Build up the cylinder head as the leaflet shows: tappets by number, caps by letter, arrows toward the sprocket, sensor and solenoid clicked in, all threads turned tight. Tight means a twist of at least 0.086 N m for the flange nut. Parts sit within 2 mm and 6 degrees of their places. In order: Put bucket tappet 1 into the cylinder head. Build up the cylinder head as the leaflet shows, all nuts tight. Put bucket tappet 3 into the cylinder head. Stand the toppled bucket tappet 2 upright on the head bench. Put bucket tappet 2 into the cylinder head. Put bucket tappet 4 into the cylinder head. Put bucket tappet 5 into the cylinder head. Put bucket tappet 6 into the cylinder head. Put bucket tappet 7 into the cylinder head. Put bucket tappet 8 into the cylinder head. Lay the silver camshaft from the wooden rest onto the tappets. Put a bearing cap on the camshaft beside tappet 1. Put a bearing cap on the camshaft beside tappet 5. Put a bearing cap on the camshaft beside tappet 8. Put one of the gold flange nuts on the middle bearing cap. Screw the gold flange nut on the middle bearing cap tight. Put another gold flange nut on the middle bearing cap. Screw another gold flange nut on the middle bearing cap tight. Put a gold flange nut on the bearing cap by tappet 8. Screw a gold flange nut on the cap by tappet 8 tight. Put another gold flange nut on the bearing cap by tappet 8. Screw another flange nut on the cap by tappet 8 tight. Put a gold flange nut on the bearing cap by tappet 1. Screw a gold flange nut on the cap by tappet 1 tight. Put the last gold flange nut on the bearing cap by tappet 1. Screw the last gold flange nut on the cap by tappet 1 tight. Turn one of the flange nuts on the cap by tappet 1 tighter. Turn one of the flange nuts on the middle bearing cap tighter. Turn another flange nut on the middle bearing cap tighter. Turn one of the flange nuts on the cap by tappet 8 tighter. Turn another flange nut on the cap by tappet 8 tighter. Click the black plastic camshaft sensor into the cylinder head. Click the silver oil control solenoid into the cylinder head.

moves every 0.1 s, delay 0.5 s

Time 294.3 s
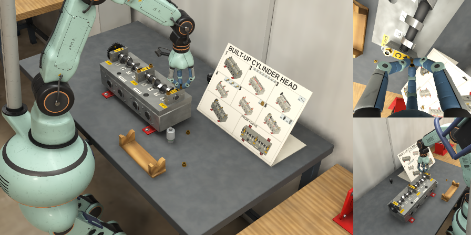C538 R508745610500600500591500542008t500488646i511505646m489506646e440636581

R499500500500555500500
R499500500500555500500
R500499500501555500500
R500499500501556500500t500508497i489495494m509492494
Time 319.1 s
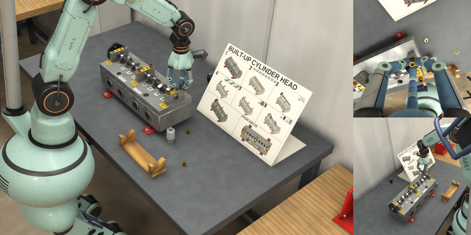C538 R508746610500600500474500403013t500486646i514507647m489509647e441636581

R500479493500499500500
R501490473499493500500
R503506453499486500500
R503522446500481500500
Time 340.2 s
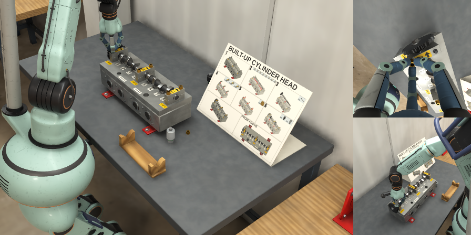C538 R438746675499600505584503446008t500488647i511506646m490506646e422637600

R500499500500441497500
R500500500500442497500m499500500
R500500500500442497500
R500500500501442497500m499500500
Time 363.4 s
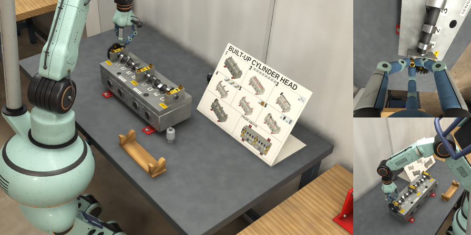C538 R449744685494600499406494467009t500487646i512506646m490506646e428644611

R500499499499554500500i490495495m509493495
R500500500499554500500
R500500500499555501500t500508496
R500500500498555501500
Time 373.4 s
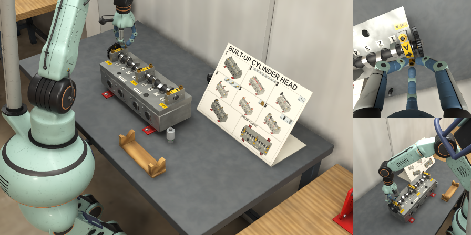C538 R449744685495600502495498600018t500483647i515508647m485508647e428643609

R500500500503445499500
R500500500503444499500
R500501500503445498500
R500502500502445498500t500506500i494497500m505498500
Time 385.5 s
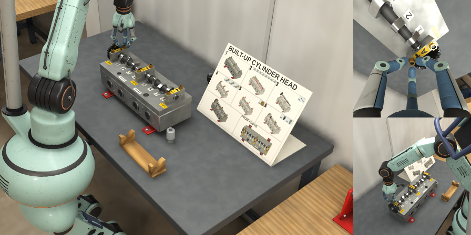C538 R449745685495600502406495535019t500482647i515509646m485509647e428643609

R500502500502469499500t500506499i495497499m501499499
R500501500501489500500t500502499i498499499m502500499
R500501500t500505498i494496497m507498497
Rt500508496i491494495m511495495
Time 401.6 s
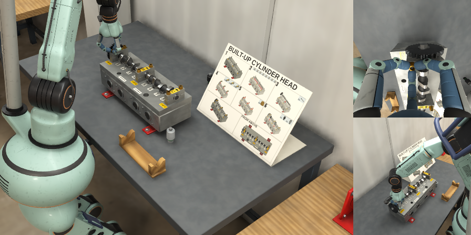C538 R438750676500600504600500509010t500487633i511507634m489506633e423638603

R501499500500510500500t500518486
R501499500500514501500
R501499500501515501500
R501499500500516500500
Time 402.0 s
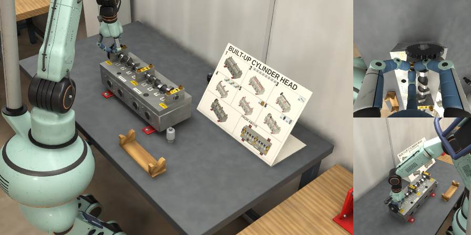C538 R438750676500600503600500509008t500488632i510506632m490506632e423638603

R500499500500516500500
R500499500500516501500
R501499500500516501500
R501499500500515501500
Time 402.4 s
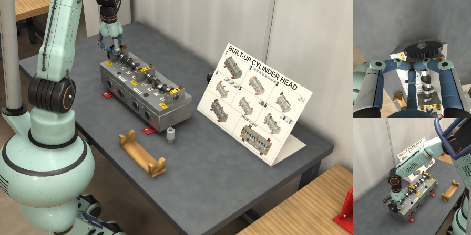C538 R438750676500600504600501490008t500488632i510506632m490506632e423638603

R501499501500515501500
R501499501500516501500
R500499500500516500500
R500499500500516500500
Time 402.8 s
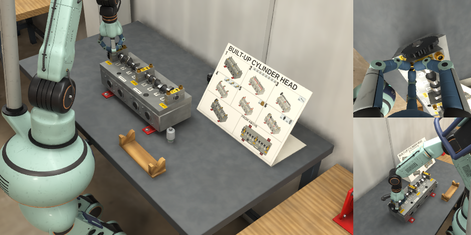C538 R438750676500600503594501466008t500488632i510506632m490506632e423638603

R501499501500516501500
R501499501500512501500
R501499501501506500500
hold
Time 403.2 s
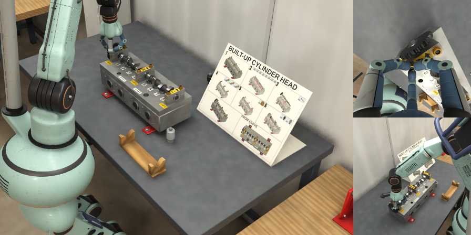C538 R438750675500600503584502445008t500488632i510506632m490506632e423638603

hold
Rt500514489i481490483m519489483
Rt500505497i493496495m507496495
Rt500499500i501500500m499500500
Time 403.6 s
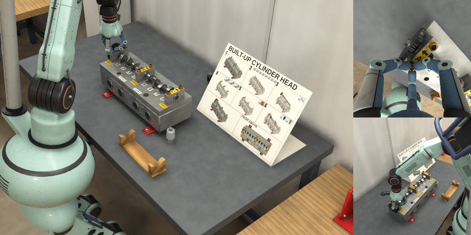C538 R438750675500600503573502432008t500488632i510506632m490506632e423638603

Rt500497500i503502500m497502500
Rt500495500i505503500m496503500
R500500500t500494500i506503500m495503500
Rt500494500i504502500
R500501500t500495500i502501500m498501500
R501499500t500496500
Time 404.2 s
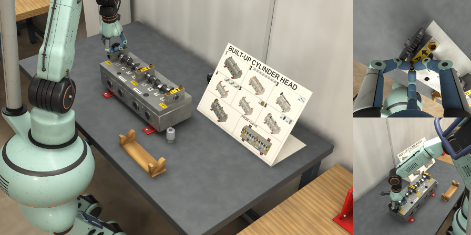C538 R438750676500600504573502432010t500487633i511506633m489506633e423638603

R502490497t500497501
R507481491499499500500t500499501
R519482475499494500500t500502501
R532488460499489500500
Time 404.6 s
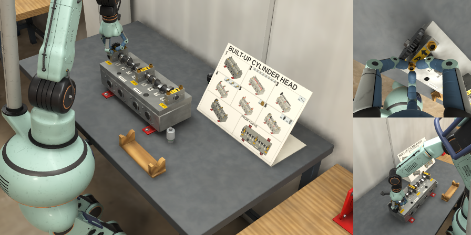C538 R438750676500600504573502432021t500481632i516509632m484510633e423638603

R538494452498486500500t500502500
R539498450497484499500
R537503452498484499500
R534506455498486499500
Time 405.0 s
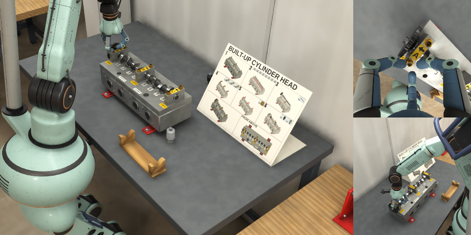C538 R441744673500600503574502433023t500478633i516509632m484510633e423635596

R526509466498492499500
R517511479498497499500
R508508490499499499500
hold
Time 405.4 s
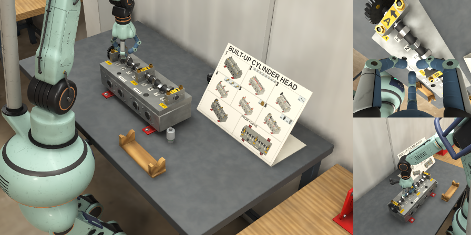C538 R459742649499600502589501454022t500480633i516509632m484510633e424632585

hold
R500500500
R500502500i499500500m501499500
R501507500t500503498i496498498m504498498
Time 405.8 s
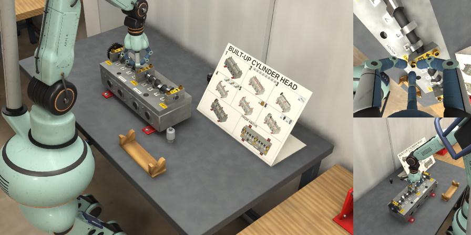C538 R467746639500600500592500461022t500481633i516509632m484510633e425631583

R501512499t500501500i499500500m501500500
R501509499t500501500
R500503500
hold
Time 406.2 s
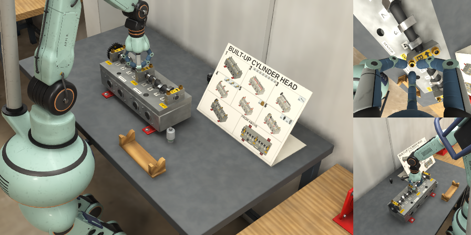C538 R467746639500600500592500461022t500481633i516509632m484510633e425631583

Rt500505500i496498500m504497500
hold
Ri496497500
Rt500504500i496497500m504497500
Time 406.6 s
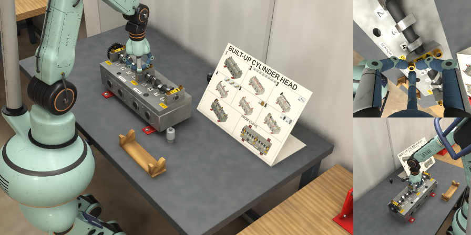C538 R468750638500600500592500461019t500482632i515509632m485509632e426632585

Rt500499500i496497500m500499500
Rt500503498i496497497m505497497
Rt500510492i487492488m514492488
Rt500515489i483490483m519490483
R500500500500502500500t500513490i484491485m518490484
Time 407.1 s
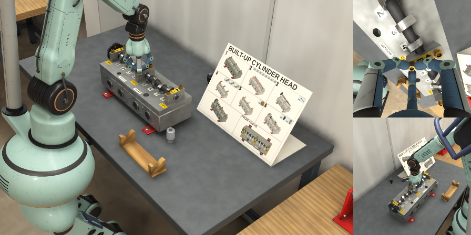C538 R468750638500600500592500461011t500486633i511507632m488507633e426632584

R500499500500508500500m517490485
R500499500500513500500
R500499500500516500500
R500499500500517500500
R500499500500517500500
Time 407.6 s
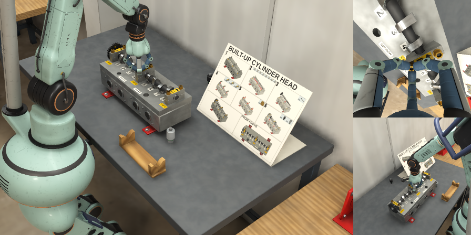C538 R468750638500600500592500460008t500487632i510505632m490506632e426632585

R500499500500517500500
R500499500500517500500
R500499501500515500500
R500499501500509500500
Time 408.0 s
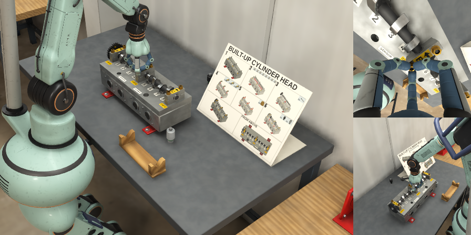C538 R468750638500600500582500442008t500487632i510505632m490506632e426632585

Rt500513490i482490484m518489484
Rt500515489i480489482m520487481
Rt500517487i478488479m522486478
Rt500514490i482490484m518489483
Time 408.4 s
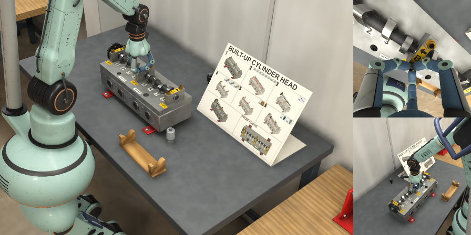C538 R468750638500600499564499423008t500487632i510505632m490506632e426632585

Rt500505497i493496495m507496495
Rt500499500i501500500m499500500
Rt500496500i503501500m497501500
Rt500495500i504502500m496502500
R500500500
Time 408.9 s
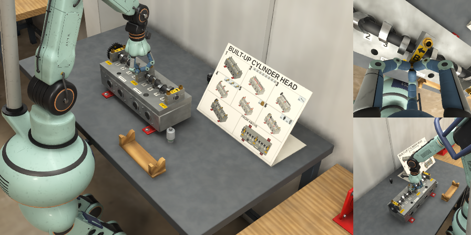C538 R468750638501600499560499420008t500487632i510506632m489507632e426632585

hold
Ri502501500
Ri502501500m499500500
R500500500500497500500
R500500500500494500500t500505500i496498500m504497500
Ri496498500m504498500
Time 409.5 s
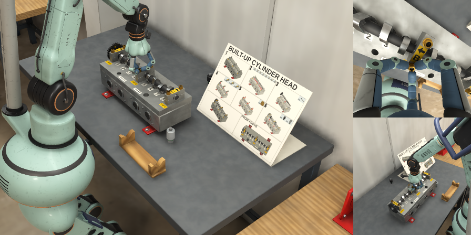C538 R468750639501600500560499420017t500483632i514507632m486508632e426632585

Rm504498500
Rt500504501i496498501m501500500
Rt500499501i496498501
Rt500500499i499500500m501499499
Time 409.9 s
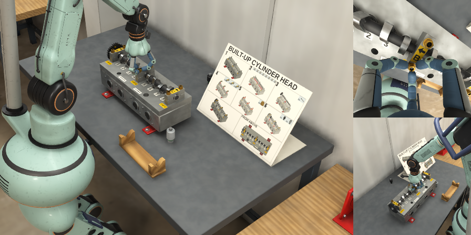C538 R468750638501600500564499423018t500483632i515508632m485508632e426632585

Rt500507494i491495492m511493492
Rt500514490i484491484m519489485
R500500500500501500500t500514490i483490484m519490484
R500499500500507500500m518490485
R500499500500513500500
R500499500500516500500i482490484m518489484
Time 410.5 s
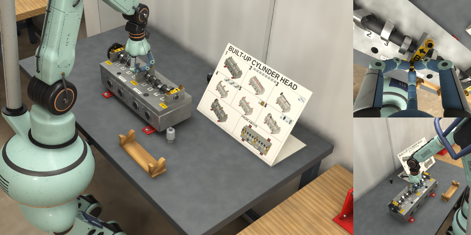C538 R468750638501600500564499423011t500486633i510506633m488507633e426632585

R500499500500517500500t500513490i482490483
R500499500500517500500t500514490m519488483
R500499500500516500500t500514489i481489482m519488482
R500499500501509500500m520488482
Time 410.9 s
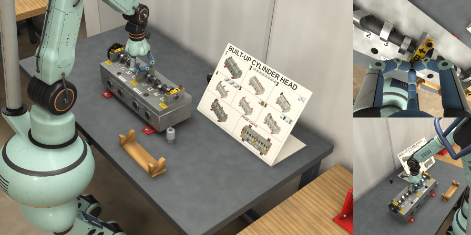C538 R468750638500600499558499419008t500488632i510505632m490506632e426632585

Rt500515488i480489481m520488481
R500499500500500500500i480489480m520487481
Rm521487480
Rt500512491i483491485m517490486
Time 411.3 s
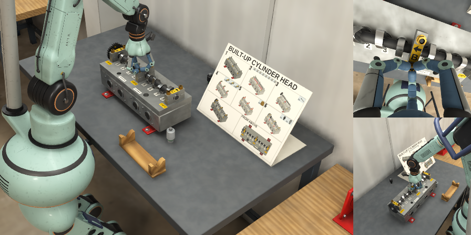C538 R468750638500600499536499407008t500488632i510505632m490506632e426632585

Rt500504497i494496496m506496496
Rt500499500i501500500m499500500
Rt500497500i503502500m497502500
Rt500495500i504503500m496502500
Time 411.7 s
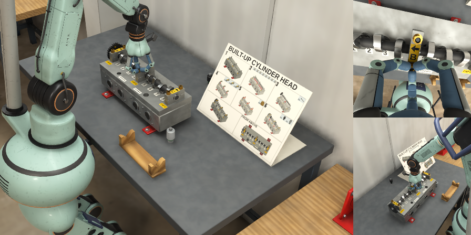C538 R468750638500600500531500405008t500488632i510505632m489506632e426632585

hold
Rt500498500m498501500
Rt500499500i502501500
R500500500500497500500
R500500500500480500500m499500500
R500500500500461500500t500499501
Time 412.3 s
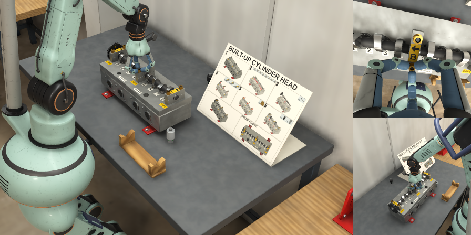C538 R468750638500600500531500405017t500483632i514508632m486508632e426632585

R500500500500453500500
R500500500500451499500
R500500500500451499500
R500500500500456500500
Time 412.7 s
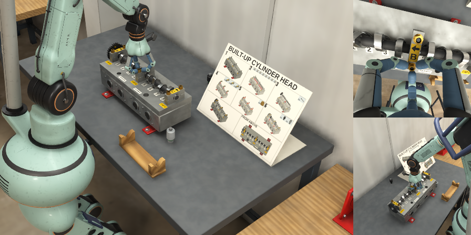C538 R468750638500600500543500410019t500483632i515509632m485509632e426632585

R500500500500473500500
R500501500500490500500i500500501
hold
R500500500t500505500i496498500m504498500
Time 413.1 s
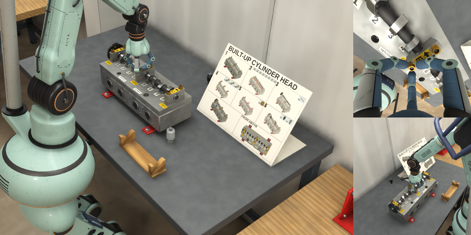C538 R468750638501600500593499462020t500482633i515509632m484509632e426632584

hold
Rt500505500i495497500m504498500
Rt500505500i496498500m504498500
Rt500499500i496498500m504498500
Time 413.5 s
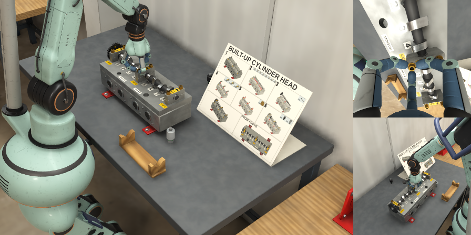C538 R468750638501600500599500486020t500482633i516509633m484509632e426632584

Rt500503497i495497496m505497496
Rt500511491i486492487m514492487
Rt500518486i478488478m522488478
R500500500500501500500t500519486i477487477m523487477
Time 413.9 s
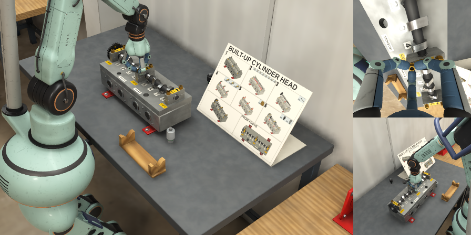C538 R468750638500600500599500486010t500487633i511506633m488507633e426632584

R500499500500506500500t500518486
R501499500500512500500
R501499500500514500500i477487477
R501499500500515500500
R500499500500515500500
